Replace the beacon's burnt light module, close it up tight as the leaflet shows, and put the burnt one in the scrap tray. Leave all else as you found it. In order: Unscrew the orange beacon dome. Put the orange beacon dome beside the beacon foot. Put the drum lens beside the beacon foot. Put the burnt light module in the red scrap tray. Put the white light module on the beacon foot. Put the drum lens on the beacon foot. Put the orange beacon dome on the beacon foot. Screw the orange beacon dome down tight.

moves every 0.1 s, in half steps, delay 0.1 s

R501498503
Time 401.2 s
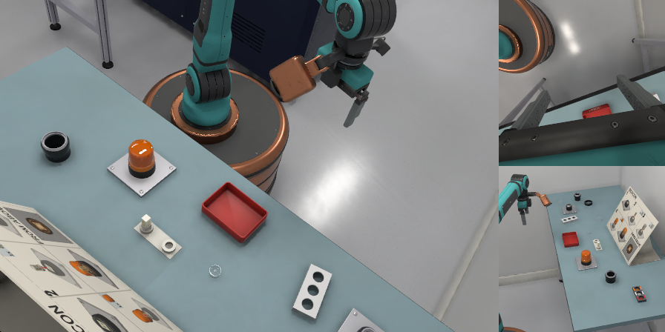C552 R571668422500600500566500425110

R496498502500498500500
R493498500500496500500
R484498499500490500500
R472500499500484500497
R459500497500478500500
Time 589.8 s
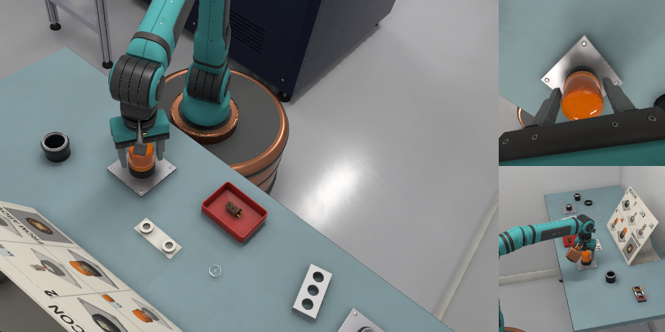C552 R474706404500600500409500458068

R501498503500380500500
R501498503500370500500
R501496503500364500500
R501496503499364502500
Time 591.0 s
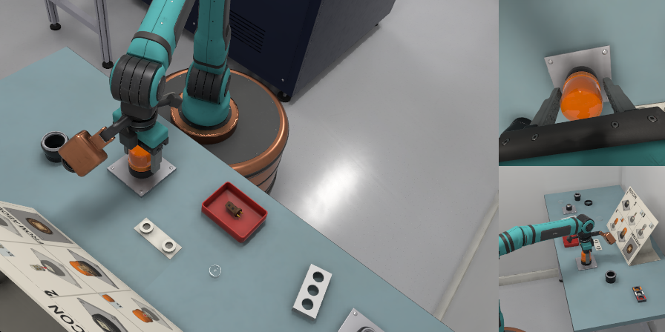C552 R474706404499600500587501450068

R499496502498364499500
R499496502500364500500
R499498502500364500500
R499498502500364500500
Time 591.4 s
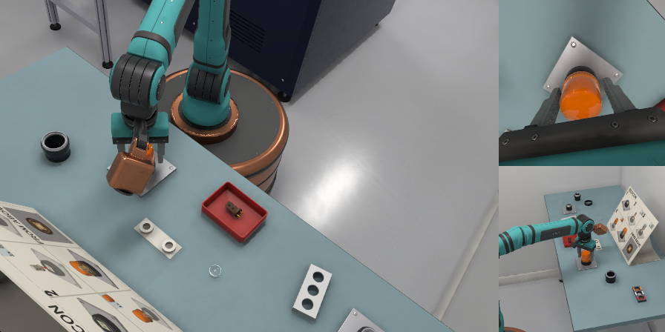C552 R474706404500600500597501525068

R499496502500364500500
R499496502500364500500
R501498503500364500500
R501498503500364500500
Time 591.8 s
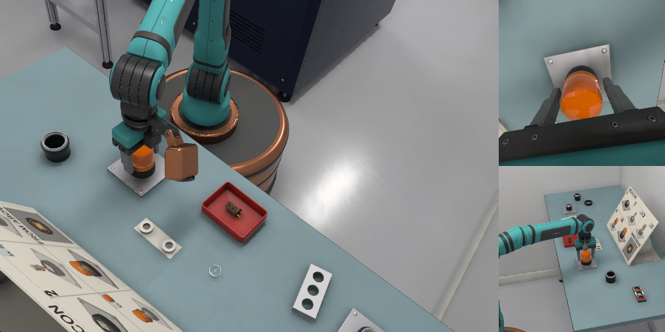C552 R474706404499600499551501586068

R501498503500364500500
R500498500502364501500
R500498500502366501500
R500498500502376501500
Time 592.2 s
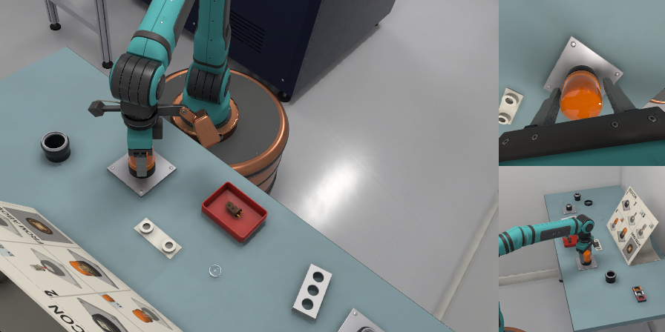C552 R474706404500600499477501597068

R501498503500392500500
R499498504500416500500
R499498504500440500500
R501498503502464501500
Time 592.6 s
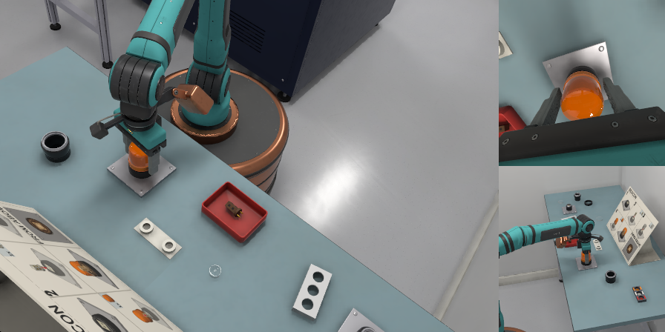C552 R474706404500600499423501564068

hold
hold
R501496503500500500494
hold
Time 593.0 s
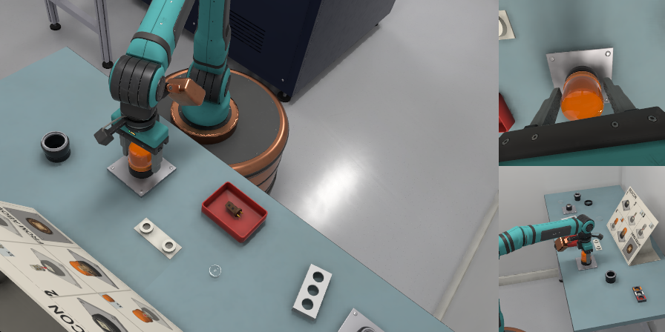C552 R474706404500600500414500551068

hold
R499498502500500500494
hold
R501498503500500500494
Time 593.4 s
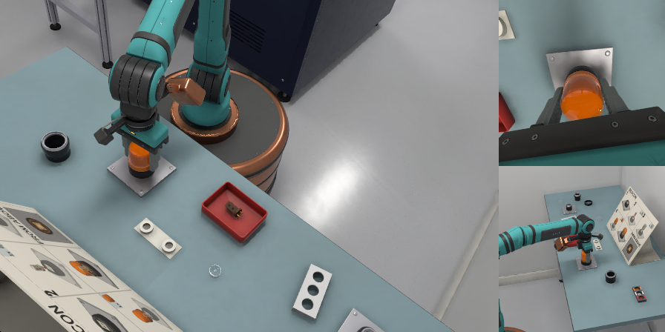C552 R474706404500600500414500551056

hold
R501498503500500500494
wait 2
R501498503500504500500
R501498503500514500500
R501498503498530499500
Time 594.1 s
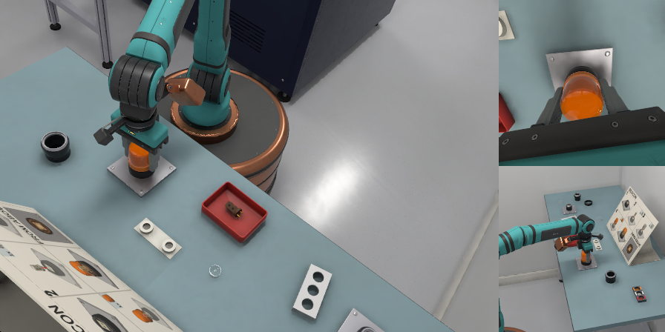C552 R474706404500600500414500551056

R501500503498550499500
R501500503498570499500
R501500503498584499500
R501498503498592499500
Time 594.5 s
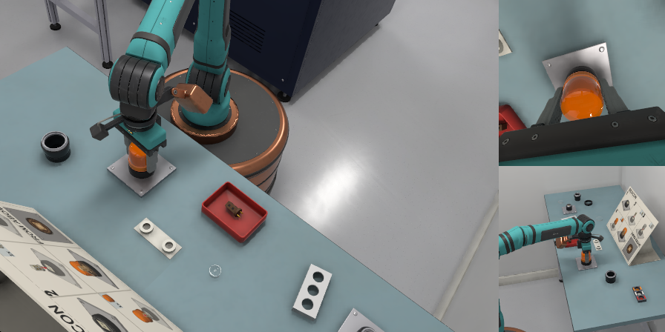C552 R474706404500600500429500570056

R501498503498596499500
R501500503498598499500
R501500503498598499500
R501498503498598499500
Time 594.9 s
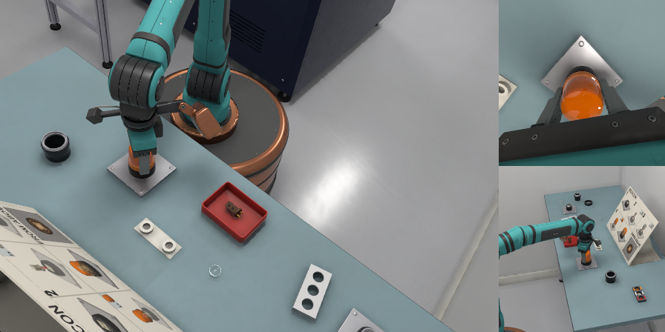C552 R474706404500600500474500597056

R501498503498598499500
R502500501497598501500
R502500501497598501500
R502498501497598501500
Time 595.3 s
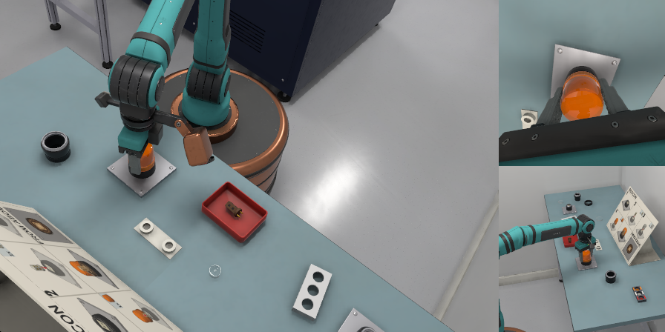C552 R474706404500600500529500596056

R502498501497598501500
R502498501497598501500
R502500501497598501500
R502500501497598501500
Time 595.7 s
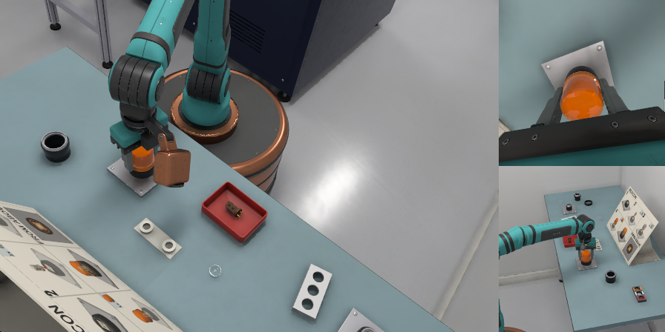C552 R474706404500600500576500565056

R502498501497596501500
R502498501497596501500
R502498501499598502500
R500500500500598500500
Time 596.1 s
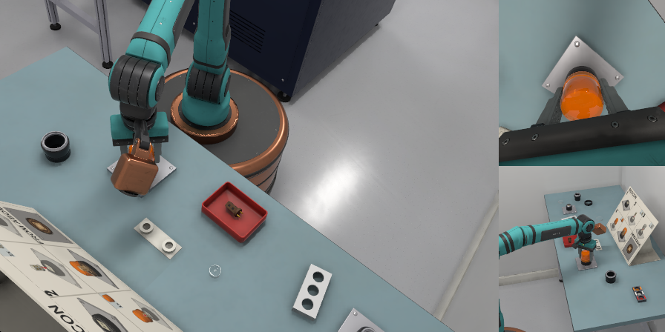C552 R474706404500600500599500516056

R500500500500598500500
R500498500500598500500
R500498500499598502500
R500500500499598502500
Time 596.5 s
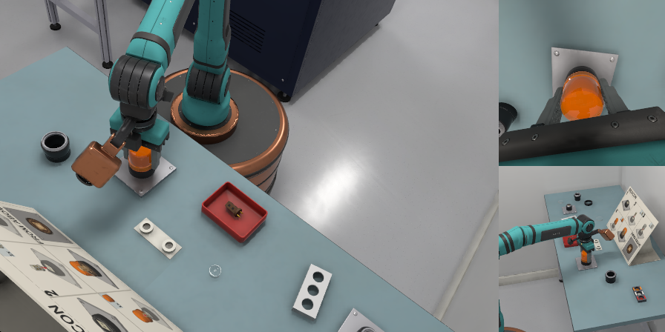C552 R474706404500600500592500461056

R500500500500598500500
R499498502500598500500
R499498502500596500500
R499500502500596500500
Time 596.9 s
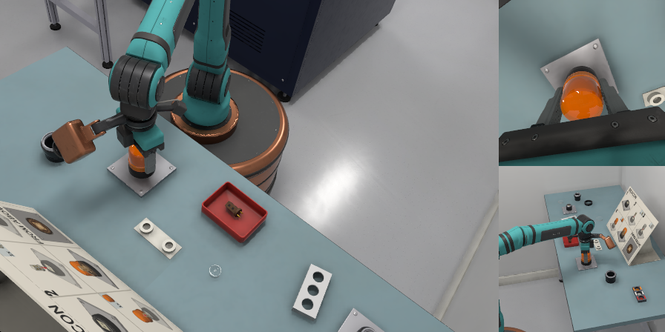C552 R474706404500600500557500418056

R499500502500598500500
R499498502500598500500
R499498502500598500500
R499498502500598500500
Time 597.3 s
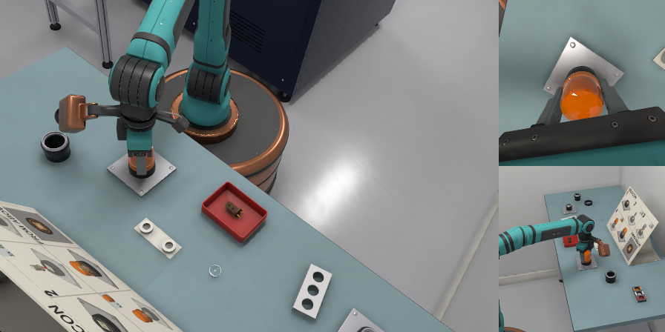C552 R474706404500600500506500400056

R499500502500598500500
R499500502500598500500
R501498503500598500500
R501498503500596500500
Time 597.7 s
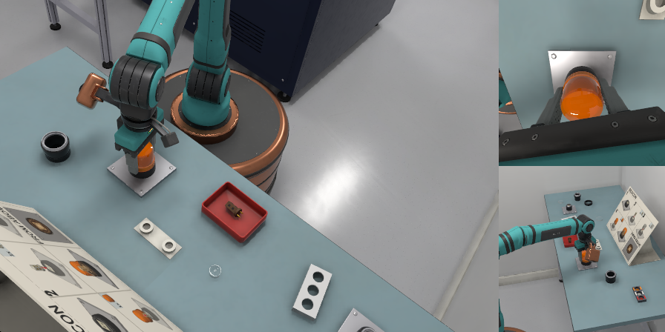C552 R474706404500600500452500412056

R501500503498596499500
R501500503498594499500
R501498503500588500500
R501498503500572500500
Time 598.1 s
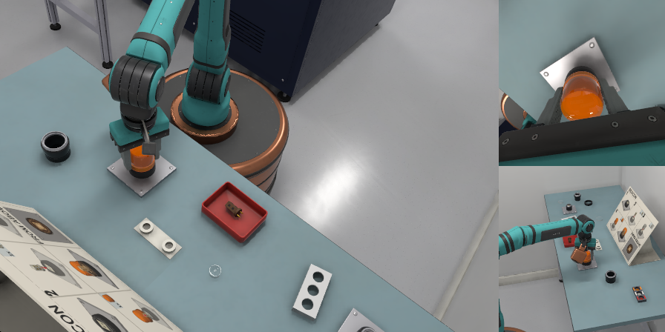C552 R474706404500600500413500450056

R501498503500554500500
R501498503500532500500
hold
hold
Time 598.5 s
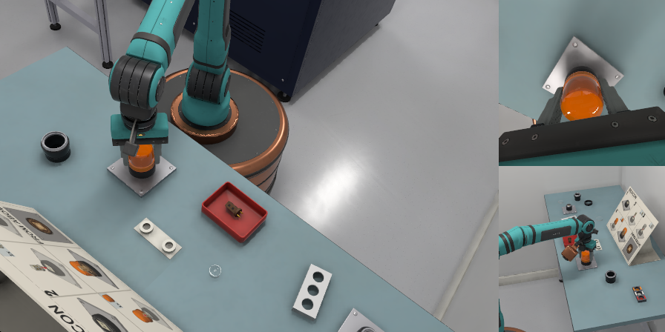C552 R474707404500600500401500483056

hold
hold
R501498503500500500514
R501498503500500500512
hold
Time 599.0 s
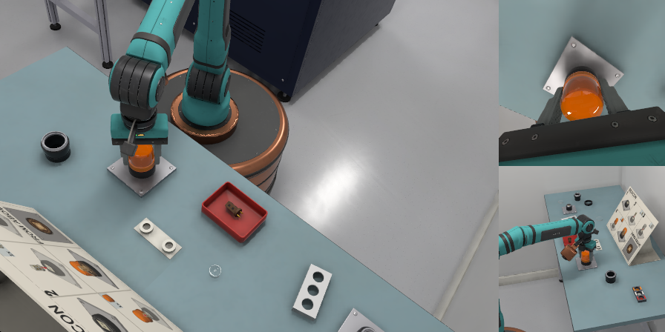C552 R474707404500600500401500485057

hold
R499496502500496500500
R499496502500482500500
R498496503500468500500
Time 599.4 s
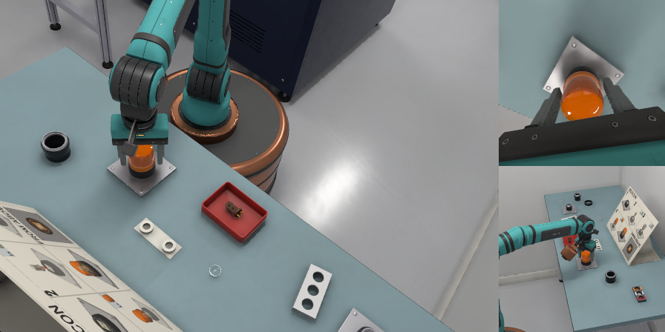C552 R474707404500600500401500484068

R499496504500460500500
R499496504499454502500
R501496503499438502500
R502496501499420502500
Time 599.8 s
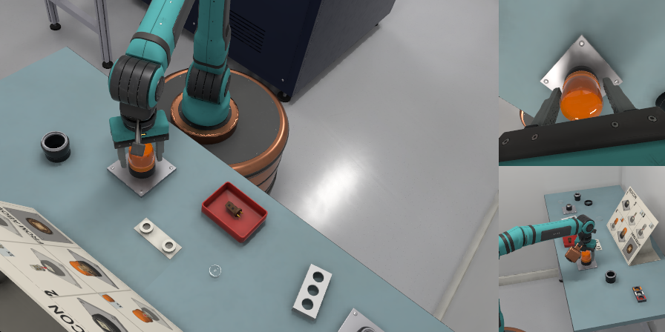C552 R474706404500600500407500462068

R502498501500398500500
R500498500500382500500
R501498503500372500500
R501498503499368502500
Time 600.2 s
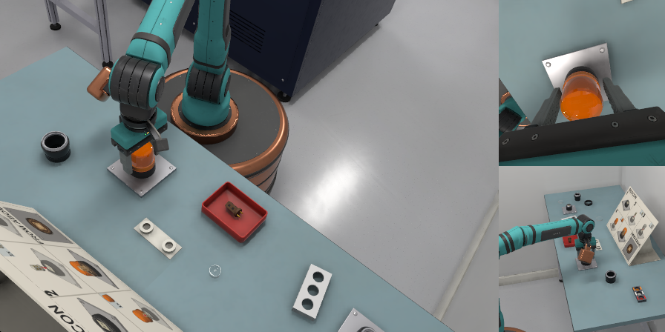C552 R474706403500600500443500418068

R501498503499366502500
R501498503499366502500
R501496503500366500500
R501496503500366500500
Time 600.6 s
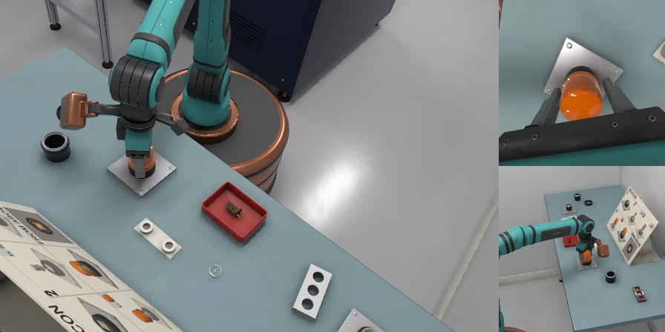C552 R474707403500600500515500401068

R501496503500366500500
R501498503499368502500
R501498503497378501500
R499496504498394499500
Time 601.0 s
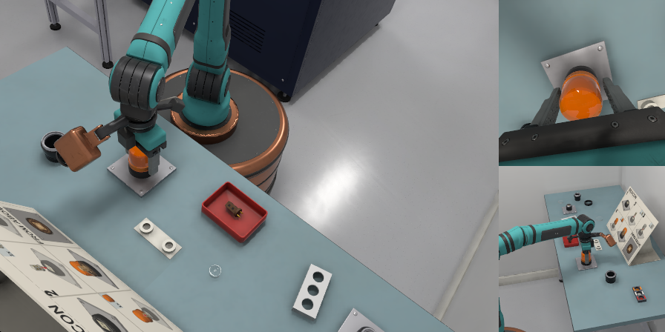C552 R474707404499600500579501439068

R499496504500418500500
R499496504500442500500
R501498503500466500500
hold
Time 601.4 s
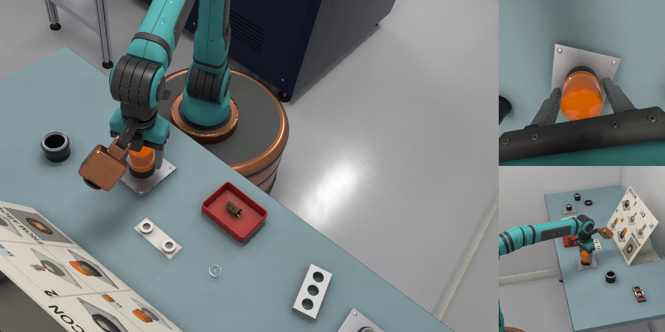C552 R474706404499600500598501480068

hold
R501498503498498499460
R501496503498500499460
R501496503500500500460
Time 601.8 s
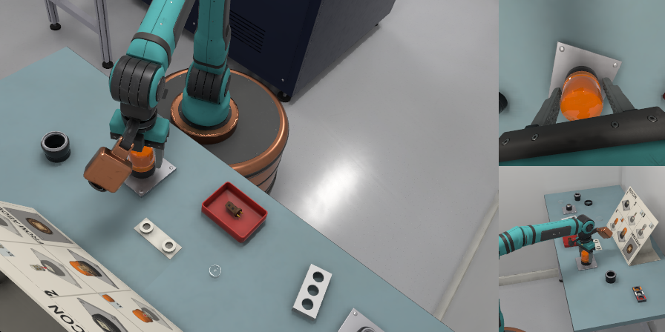C552 R474707404500600500599500485057

R501496503500500500490
R501496503500500500490
R501496503500500500490
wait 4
R501496503500512500500
R501496503500524500500
R500496500500536500500
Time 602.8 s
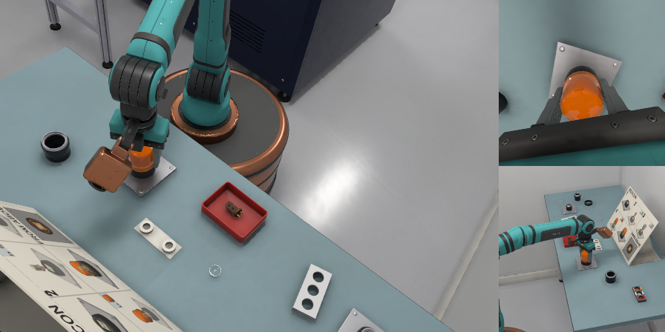C552 R474707404500600500599500484056

R500496500500542500500
R500496500500546500500
R500496500500548500500
R500496500498550499500
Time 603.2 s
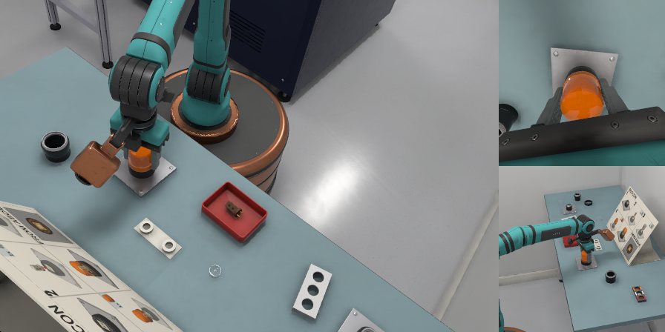C552 R474707404500600500593500463056

R500496500498550499500
R500496500497548501500
R500496500497544501500
R499496502498538499500
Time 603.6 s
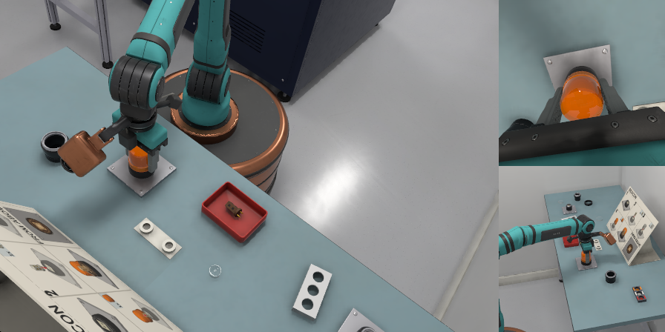C552 R474707404500600500579500439056

R499496502500534500500
R501496503500530500500
R501496503500530500500
R501496503498528499500
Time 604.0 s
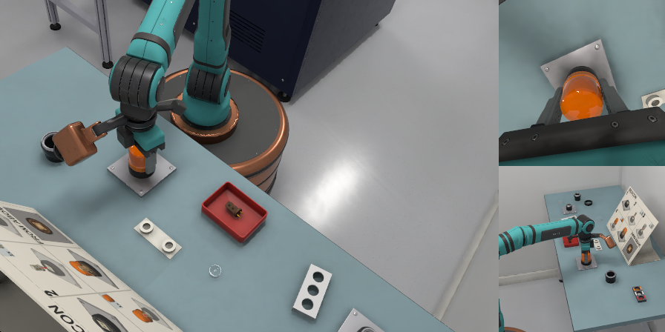C552 R474707404500600500565500424056

R501496503498528499500
R501494503500528500500
R499494502500528500500
R499494502498528499500
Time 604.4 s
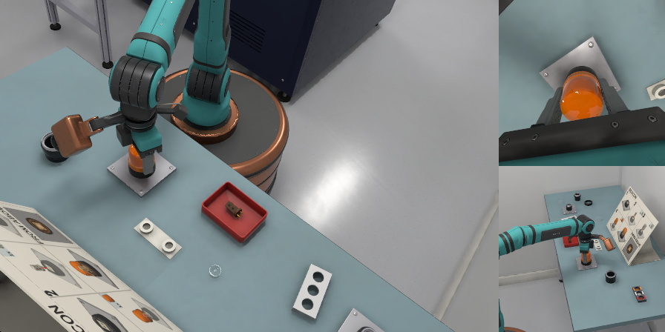C552 R474707404500600500552500414056

R499496502498528499500
R499496502498528499500
R499496502498528499500
R499496502498528499500
